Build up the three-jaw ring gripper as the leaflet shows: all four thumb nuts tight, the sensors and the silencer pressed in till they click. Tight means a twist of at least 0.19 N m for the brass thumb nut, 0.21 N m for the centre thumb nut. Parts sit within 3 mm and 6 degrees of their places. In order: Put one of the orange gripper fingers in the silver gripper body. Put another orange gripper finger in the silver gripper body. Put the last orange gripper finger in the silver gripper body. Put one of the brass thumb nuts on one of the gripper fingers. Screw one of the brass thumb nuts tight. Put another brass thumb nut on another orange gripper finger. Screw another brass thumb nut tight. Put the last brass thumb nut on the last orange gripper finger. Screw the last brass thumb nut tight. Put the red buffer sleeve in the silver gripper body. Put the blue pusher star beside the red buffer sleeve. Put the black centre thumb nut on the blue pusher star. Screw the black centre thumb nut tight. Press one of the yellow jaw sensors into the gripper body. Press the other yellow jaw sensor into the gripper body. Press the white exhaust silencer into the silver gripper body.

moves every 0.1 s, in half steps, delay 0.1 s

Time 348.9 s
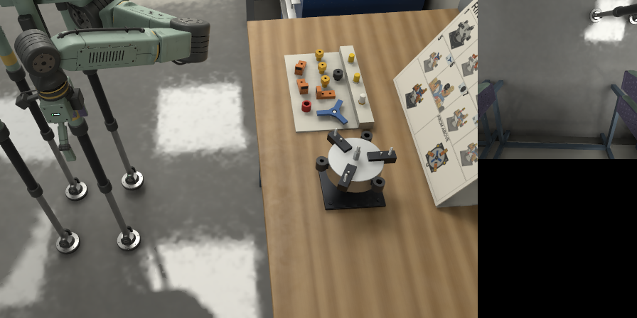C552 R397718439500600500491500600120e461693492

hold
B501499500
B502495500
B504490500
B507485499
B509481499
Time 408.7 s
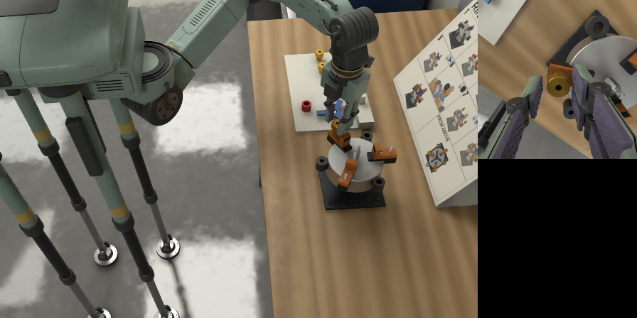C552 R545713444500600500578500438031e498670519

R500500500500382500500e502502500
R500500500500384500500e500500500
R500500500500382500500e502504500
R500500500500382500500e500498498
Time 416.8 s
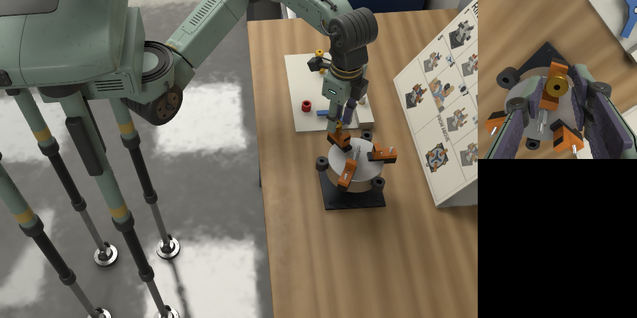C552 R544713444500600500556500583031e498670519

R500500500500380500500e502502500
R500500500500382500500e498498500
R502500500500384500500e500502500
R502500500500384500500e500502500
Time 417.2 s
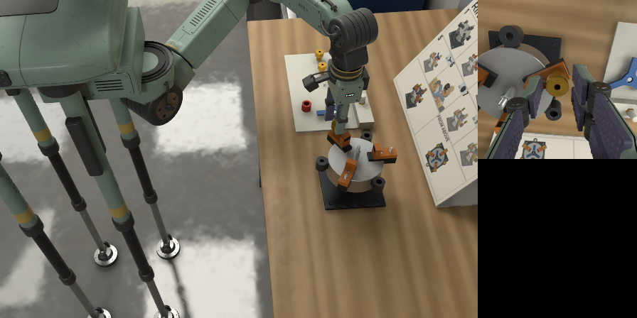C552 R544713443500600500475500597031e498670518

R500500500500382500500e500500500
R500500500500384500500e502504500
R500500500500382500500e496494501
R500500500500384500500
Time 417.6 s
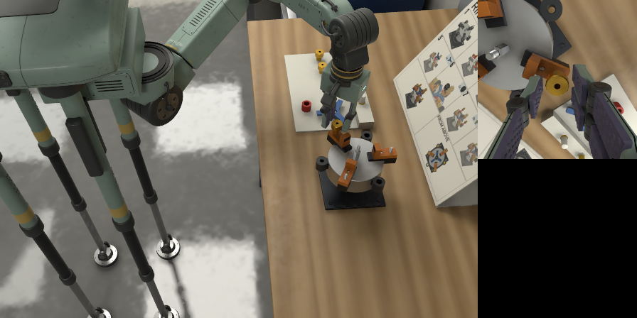C552 R545713444500600500411500546031e498670518

R500500502500408500500
R500500500500450500500
hold
hold
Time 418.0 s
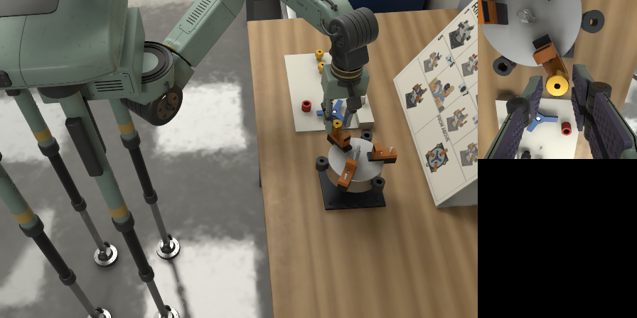C552 R545713444500600500401500486031e495666518

R500500500500500500483
hold
hold
hold
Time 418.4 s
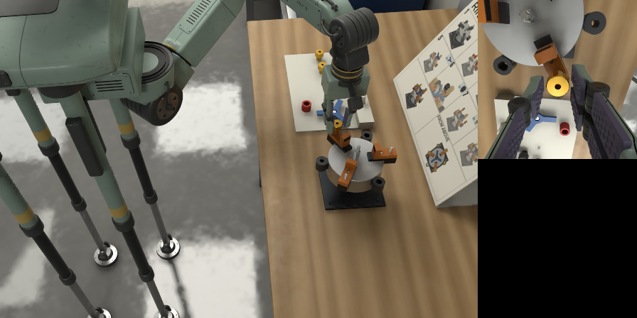C552 R545713443500600500401500485026e495666518

hold
hold
hold
hold
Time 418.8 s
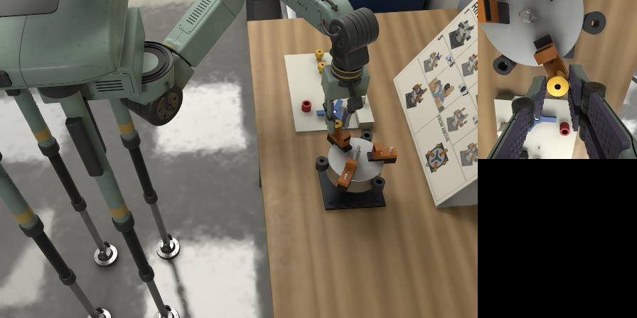C552 R545713443500600500401500485023e495666518

R500500500500526500500
R500500500500570500500
R500500500500604500500e523542506
R500500500500616500500
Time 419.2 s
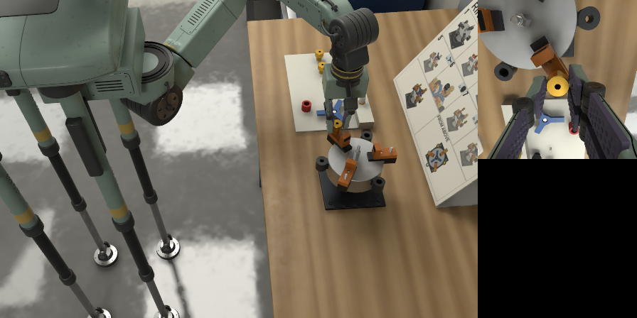C552 R545713443500600500400500506023e497669518

R500500500500616500500
R500500502500620500500e524548501
R500500502500620500500e510520500
R500500502500618500500e502506500
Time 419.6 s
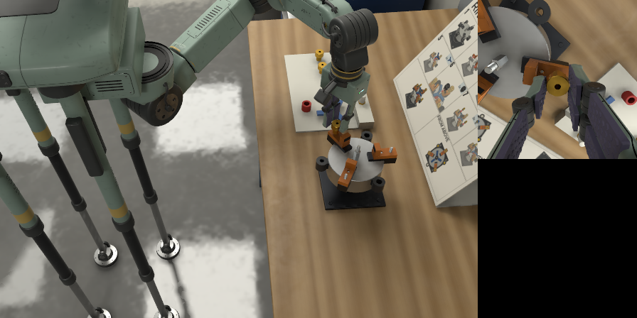C552 R545713443500600500437500578023e502679519

R500500502500620500500e496494501
R500500502500620500500e502504500
R500500502500618500500e498498502
R500500502500618500500e498496502
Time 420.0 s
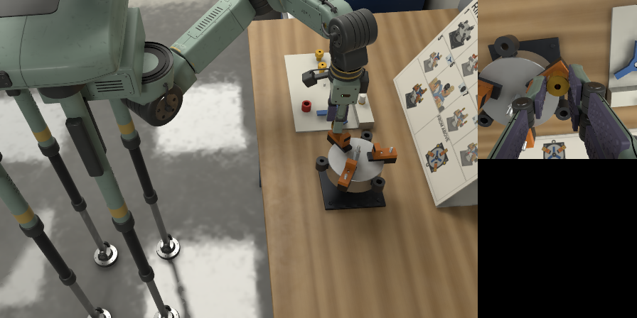C552 R545713443500600500516500599023e503679519

R500500502500620500500e498496502
R500500502500620500500e500500500
R500500502500618500500e500502500
R500500502500620500500e500502500
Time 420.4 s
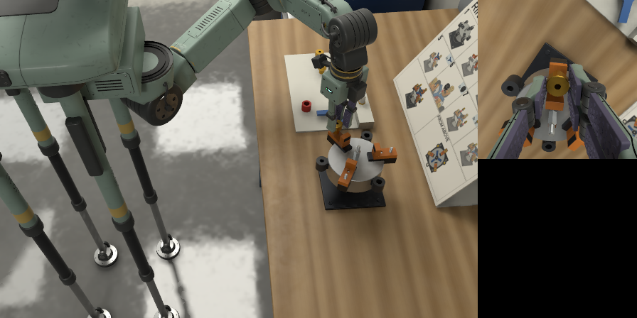C552 R545713443500600500584500555023e502679519

R500500502500618500500e502502498
R502500502500616500500e498494500
R502500502500618500500e500500500
R502500502500618500500e498496500
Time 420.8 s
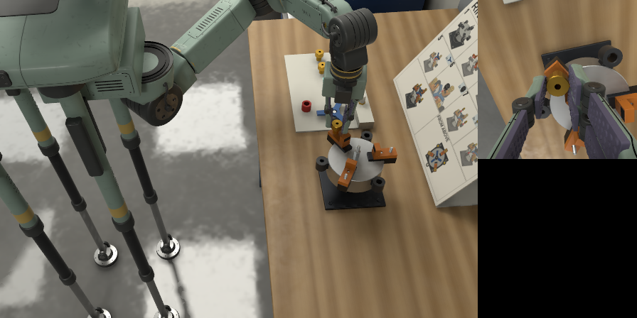C552 R545713444500600500597500474023e502679519

R502500502500618500500e502502498
R502500502500620500500e498494500
R502500502500618500500e502504498
R502500500500618500500e498498500
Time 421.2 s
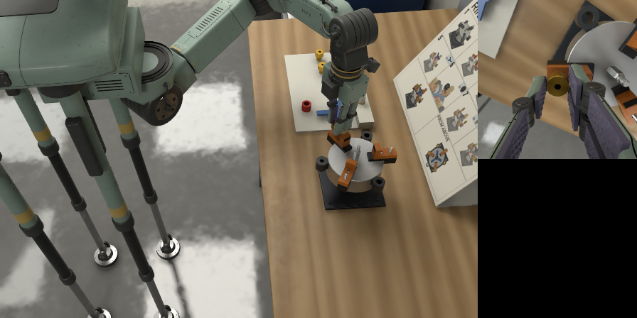C552 R545713444500600500545500411023e502679519

R500500500500616500500e504508499
R500500500500618500500e500498500
R500500500500592500500e500498500
R500500502500550500500
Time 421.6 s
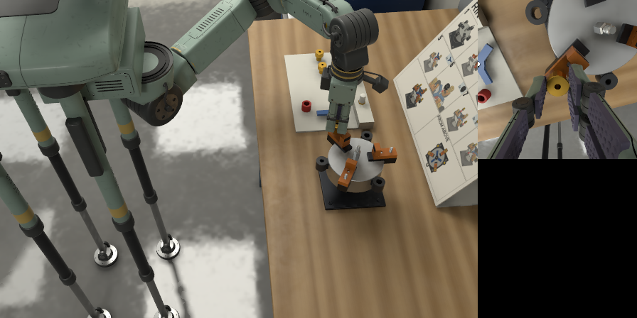C552 R545713444500600500465500406023e503680519

hold
R500500502500502500500
hold
hold
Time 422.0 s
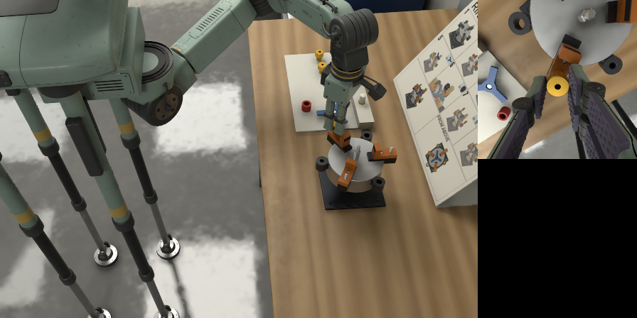C552 R545713444500600500445500417023e503680519

R500500500500498500510
R500500500500498500508
hold
R500500500
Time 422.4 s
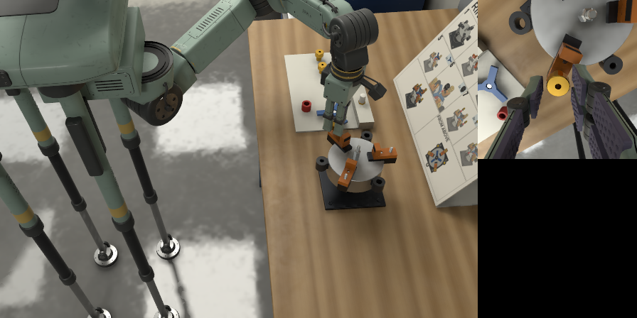C552 R545713444500600500445500416033e503680519

R500500500500476500500
R500498500500432500500e483472503
R500498500500396500500
R500498502500384500500e471450501
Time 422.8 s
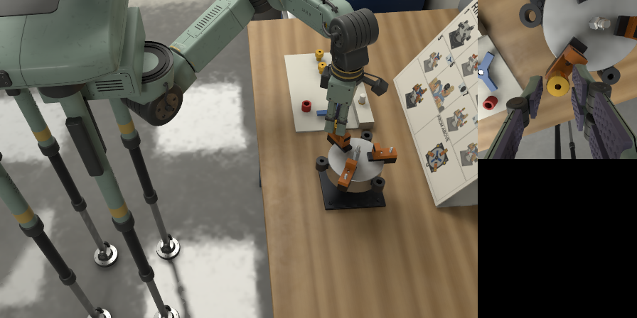C552 R545713444500600500473500404031e502678519

R500500500500380500500e482470501
R500500500500382500500e490484500
R500500500500380500500e502504500
R500500500500380500500
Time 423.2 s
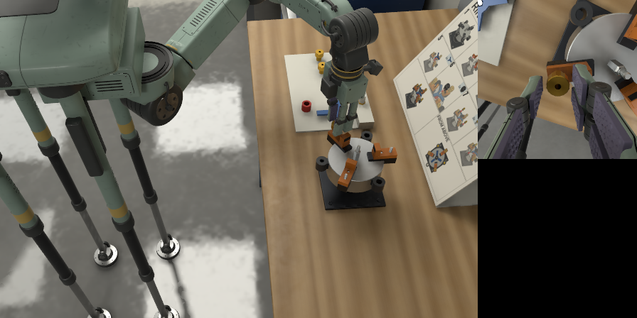C552 R545713444500600500554500416031e498671519

R498500500500384500500e498498500
R498500500500382500500e498498500
R500500500500382500500e500500500
R500500500500382500500e502502498
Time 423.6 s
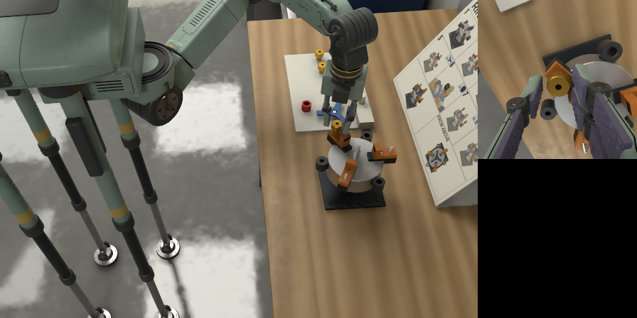C552 R544713444500600500598500482031e498671519

R500500500500380500500e500498498
R500500498500384500500e502502498
R500500498500382500500e502500498
R500500498500380500500e502500498
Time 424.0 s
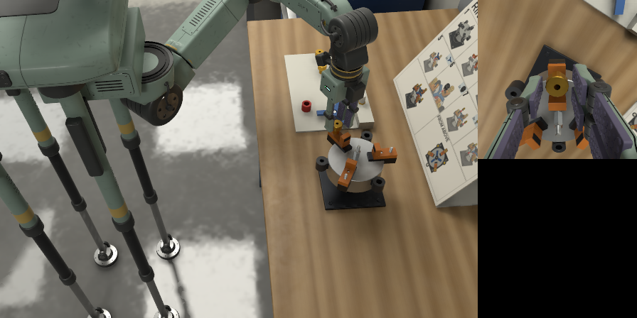C552 R544713444500600500579500561031e497670519

R500500500500380500500e502502500
R500500500500382500500e498498500
R500500500500382500500e502504500
R500500500500380500500e502500498
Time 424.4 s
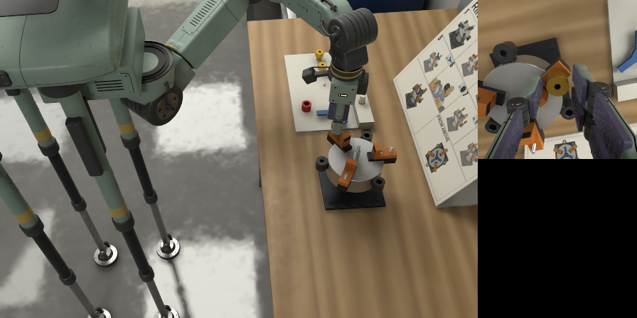C552 R545713444500600500507500600031e498670519

R500500500500382500500e500498500
R500500500500382500500e502504500
R500500500500380500500e498500500
R502500500500384500500e500502500
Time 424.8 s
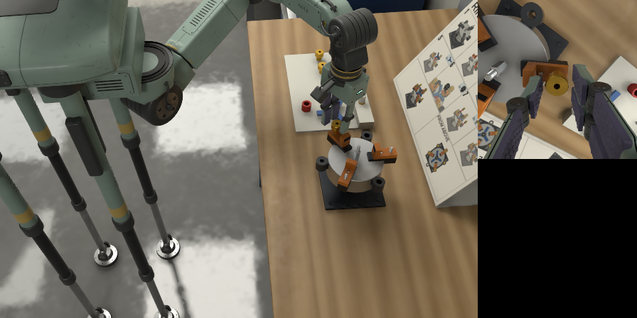C552 R545713443500600500431500572031e498671519

R502500500500380500500
R500500500500382500500e490482498
R500500500500408500500e498496500
R500500500500452500500
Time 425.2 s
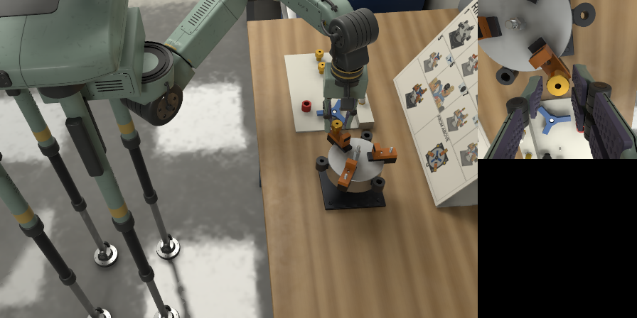C552 R545713444500600500400500498031e497668518

R500500500500486500500
hold
R500500500500500500483
hold
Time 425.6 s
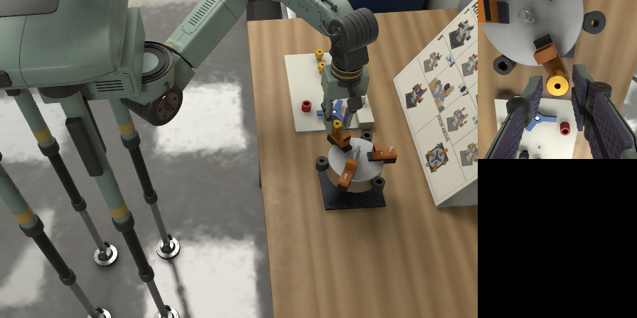C552 R545713444500600500401500485031e497669518

hold
hold
hold
hold
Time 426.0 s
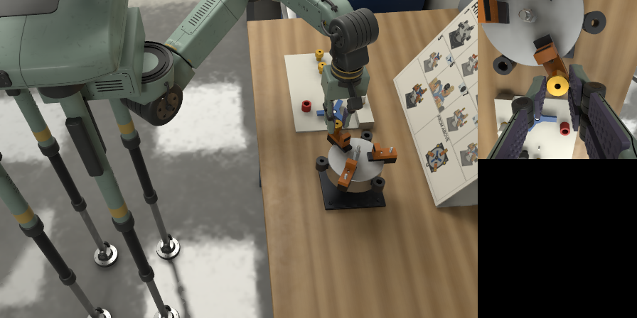C552 R545713444500600500401500485024e497669518

hold
hold
R500500500500526500500
R500500500500570500500
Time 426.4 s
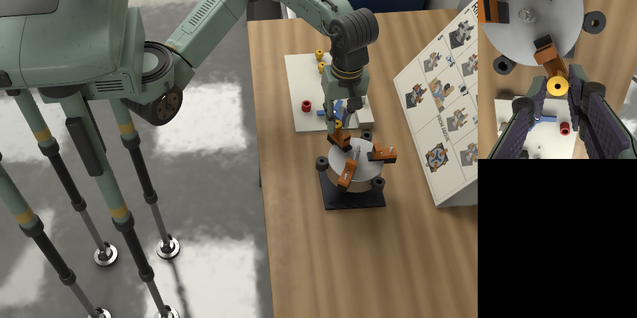C552 R545713443500600500401500486023e497669518

R500500500500604500500
R500500500500618500500e526548503
R500500500500616500500e520540500
R500500500500618500500e508516500
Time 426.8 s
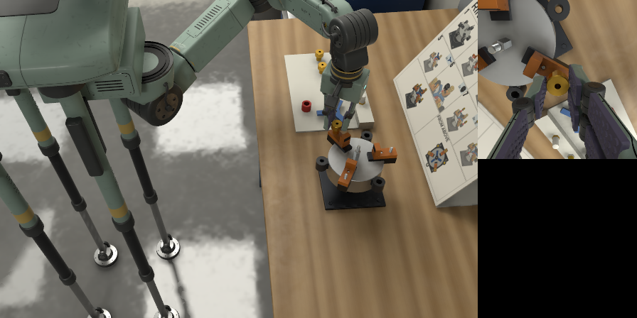C552 R545713443500600500416500555023e502677519

R500500502500618502500e500500500
R500500502500616502500e498496502
R500500502500620500500e500502502
R500500502500618500500e500502500
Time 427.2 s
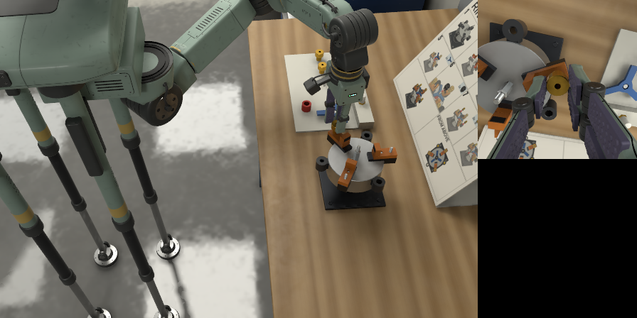C552 R545713443500600500485500599023e503679519

R500500502500616500500e496494501
R500500502500616500500e498498502
R500500502500618500500e498498502
R500500502500618500500e504510501
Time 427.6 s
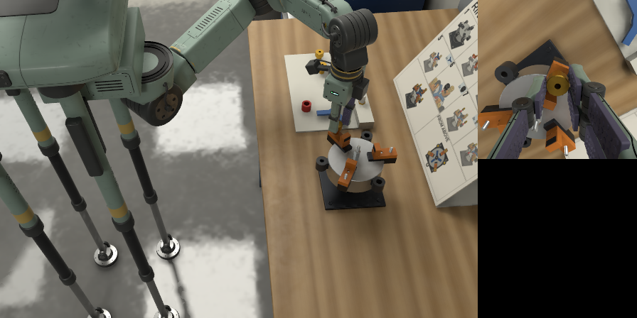C552 R545713443500600500563500578023e502679519

R500500502500618500500e500500500
R500500502500618500500e500500500
R500500502500618500500e496492501
R502500502500618500500e502504500
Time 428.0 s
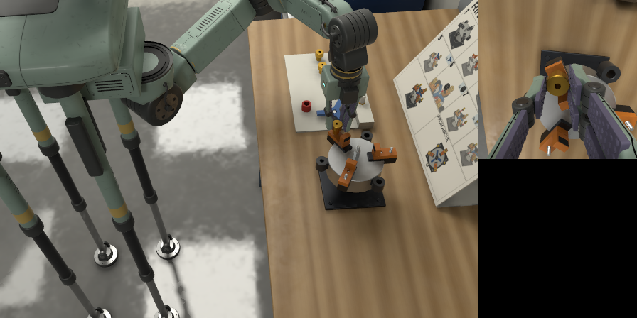C552 R545713444500600500600500504023e503679519

R502500502500616500500e500498498
R502500502500620500500e498498500
R502500502500618500500e498496500
R502500502500618500500e500500500
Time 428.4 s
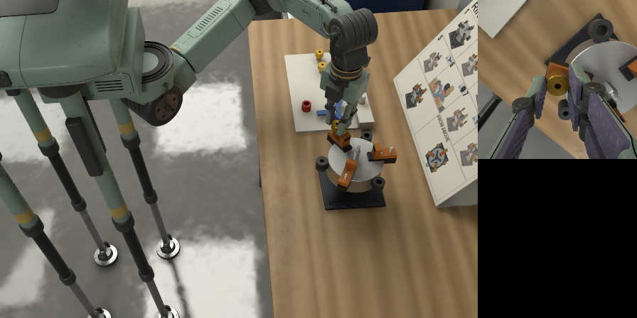C552 R545713444500600500571500430023e502679519

R502500502500620500500e502504500
R502500500500618500500e502504498
R502500500500620500500e502502498
R502500500500618500500e506510499
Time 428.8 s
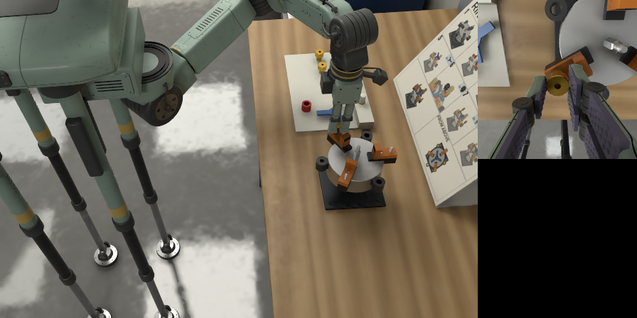C552 R545713444500600500495500400023e503680519

R502500500500592500500e504508501
R502500500500550500500
hold
hold
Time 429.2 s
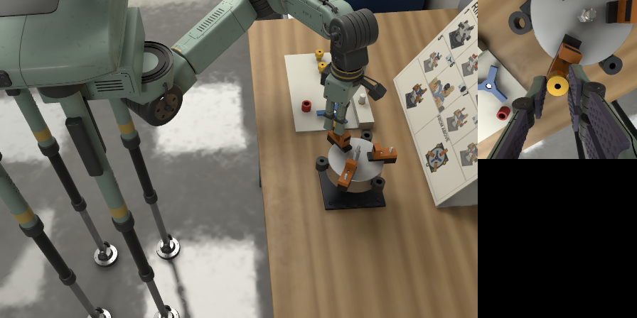C552 R545713444500600500445500417023e503681519

hold
R502500500500498500510
R502500500500498500508
hold
R500500500
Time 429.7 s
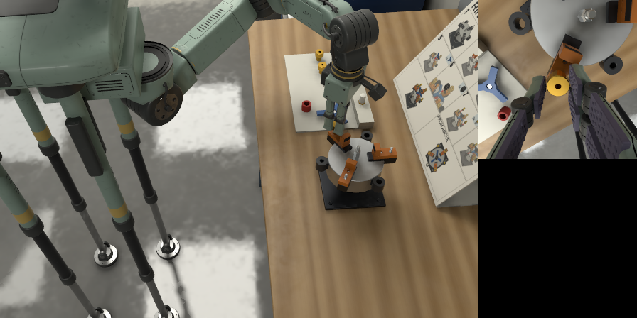C552 R545713444500600500445500417027e503681519

R498500500500476500500
R498500500500436500500e483470503
R500498500500404500500
R500498502500392500500e473454501
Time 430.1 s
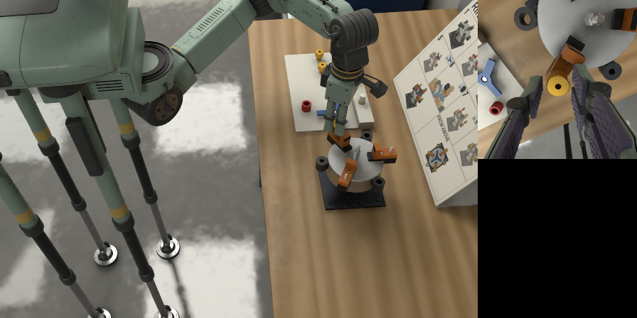C552 R545714444500600500462500407031e502679519

R500500500500390500500
R500500500500388500500e486474499
R498500500500390500500e492488500
R500500500500390500500e500502502
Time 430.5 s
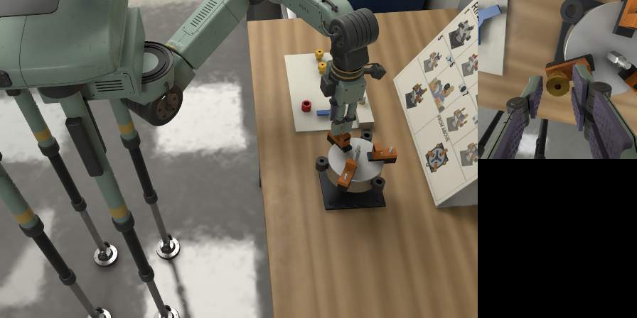C552 R545713444500600500537500407031e498671519

R500500500500390500500e502506500
R500498500500392500500e502504500
R498500500500392500500e498496500
R498500500500390500500e498496500
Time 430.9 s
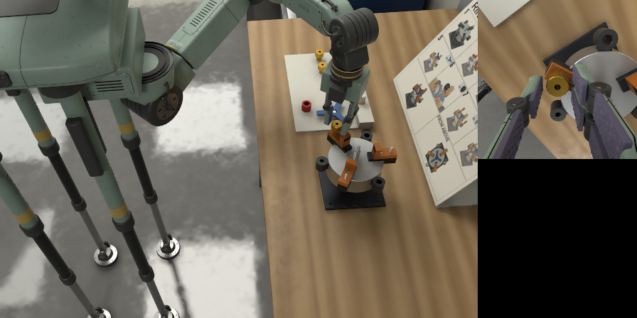C552 R545713444500600500592500460031e498671519

R500500500500390500500e504506501
R500500500500392500500
R500500498500392500500e502500498
R500500500502390500500e500498498
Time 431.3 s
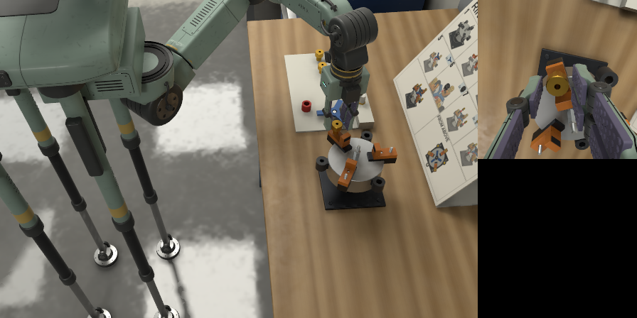C552 R545713444500600500593500536031e498671519

R500500498500390500500e506508499
R500500500500388500500
R500500500500390500500e500500500
R500500500500392500500e502504500
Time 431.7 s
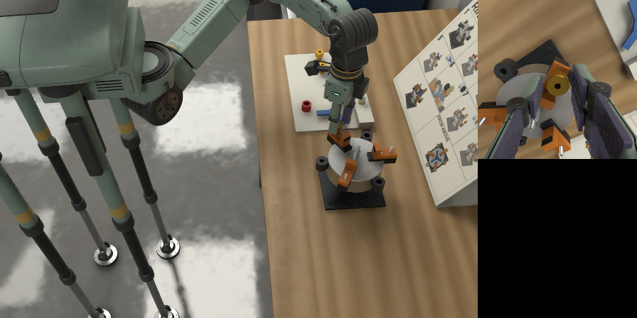C552 R545713443500600500541500591031e498670519

R500500498500392500500e504506501
R500500500500390500500e498498500
R500500500500392500500e498496500
R502500500500390500500e502504500
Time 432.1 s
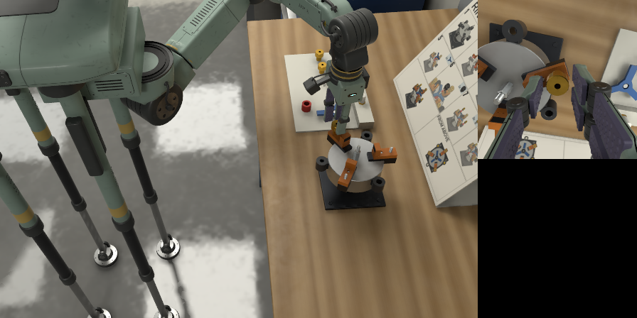C552 R544713443500600500466500594031e498671519

R502500500500390500500e500498500
R500500500500390500500e500502500
R500500500500414500500e500502500
R500500500500454500500
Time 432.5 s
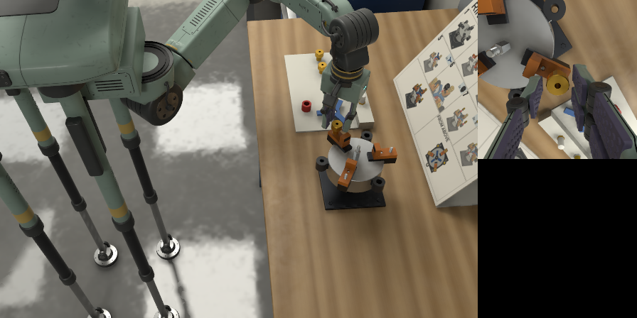C552 R545713444500600500410500543031e498670518

hold
hold
R500500500500502500483
hold
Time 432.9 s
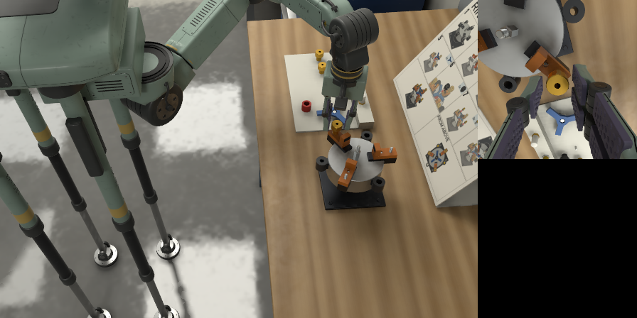C552 R545713444500600500403500524031e498671518

hold
hold
hold
hold
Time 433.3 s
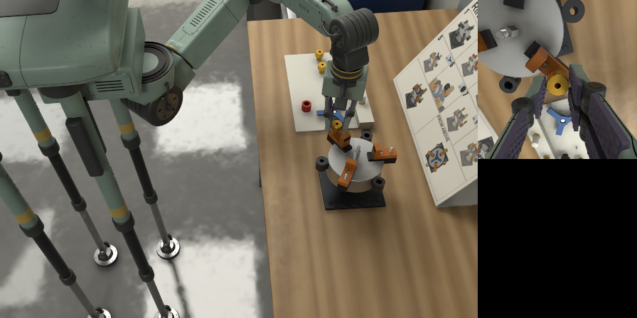C552 R545713444500600500403500524024e498671518

hold
hold
R500500500500522500500
R500500500500564500500
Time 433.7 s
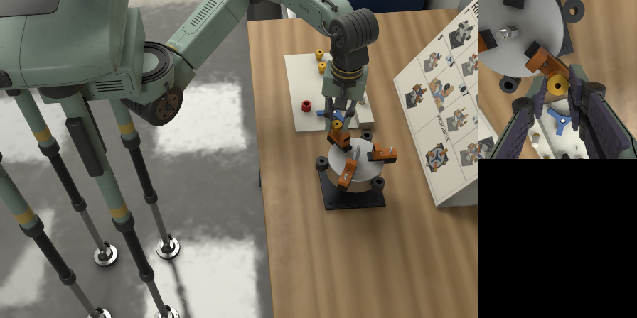C552 R545713444500600500403500524023e498671518

R500500500500596500500
R500500500500608500500e524544501
R500500500500610500500e514526501
R500500500500608500500e504508501
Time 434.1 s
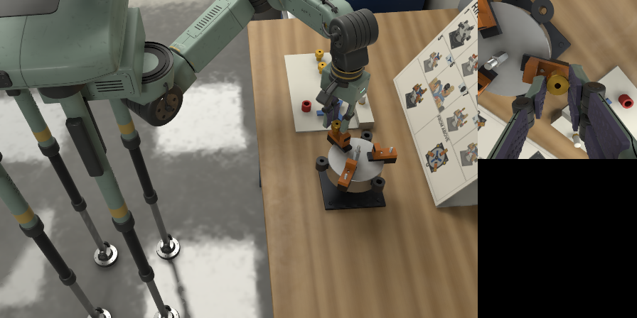C552 R545713443500600500432500573023e502678519

R500500500500610500500e500502502
R500500500500610500500e498500502
R500500502500610500500e498500502
R500500502500608502500e498498502
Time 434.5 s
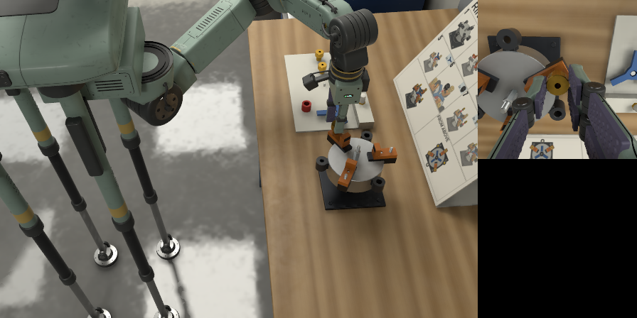C552 R545713443500600500503500600023e503679519

R500500502500610502500e500500502
R500500502500612500500e500500502
R500500502500610500500e500502502
R500500502500610500500e498500502
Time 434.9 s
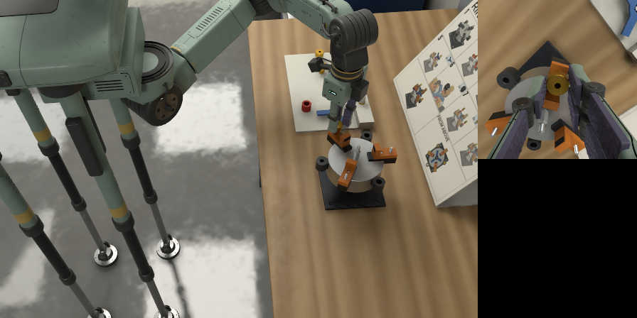C552 R545713443500600500572500569023e503679519

R500500502500608500500e500502500
R500500502500608500500e498498502
R500500502500608500500e500498500
R502500502500610500500e498498502
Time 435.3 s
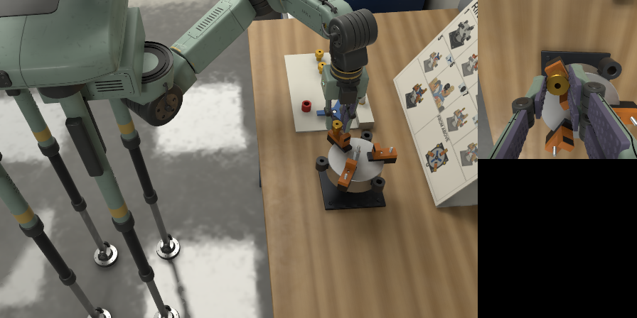C552 R545713443500600500600500499023e503679519

R502500502500608500500e500500500
R502500502500610500500e500500500
R502500502500608500500e500500500
R502500502500610500500e500498498
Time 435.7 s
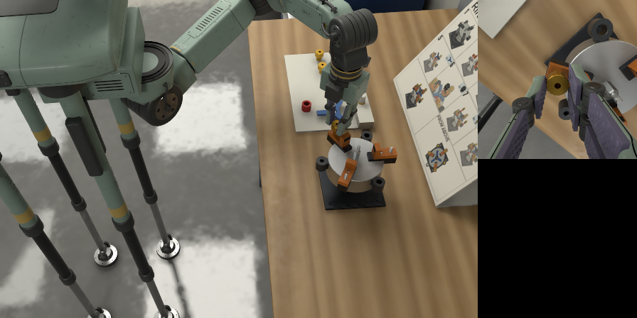C552 R544713444500600500571500430023e502679519

R502500500500612500500e500500500
R500500500500612500500e500498498
R500502500500614500500e500500500
R500502500500612500500e500500500
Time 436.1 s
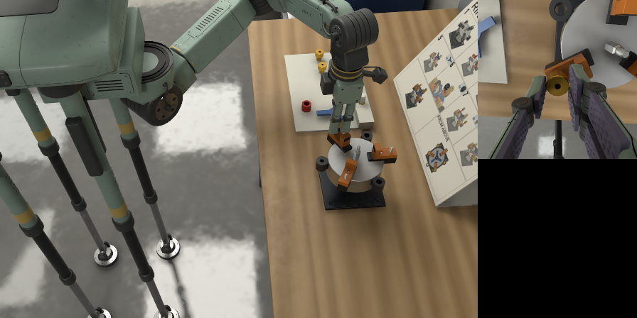C552 R545713444500600500502500400024e502679519

R500502500500588500500
R500500500500546500500
hold
hold
